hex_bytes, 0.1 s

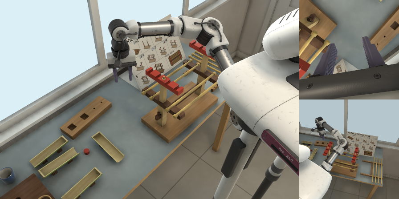R -111 765 860, 1 100 -5, -98 0 -18, 48. Base. Camera 1100, 0 72 69, 100 0 0

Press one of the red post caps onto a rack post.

8068818537D082E9828FC800800800
